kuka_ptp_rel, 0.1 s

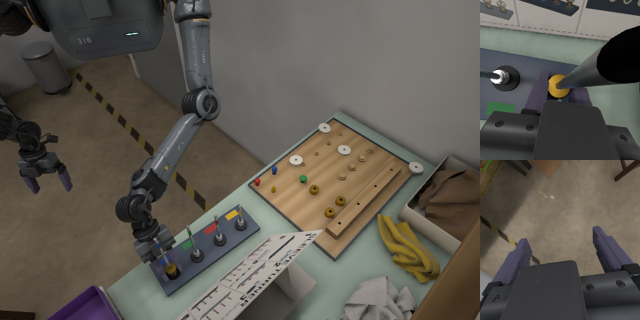R joints 56 72 -93 134 -62 -45 152, 302 -300 831, 25 -4 -97, -18 -98 0, 94. L joints 40 0 -59 56 15 -70 63, 656 40 795, 57 25 -78, 39 -92 -1, 33. Torso joints 433. Base. Camera 996 168 1632, -62 14 -77, 25 97 -2

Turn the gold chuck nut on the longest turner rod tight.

R: PTP_REL {A1 -0.08, A2 -0.10, A3 -0.06, A4 0.07, A5 0.00, A6 -0.13, A7 0.14}
L: PTP_REL {A1 -0.81, A2 1.34, A3 -0.07, A4 2.17, A5 0.28, A6 -0.64, A7 -0.27}
L: GRIP(32.3)
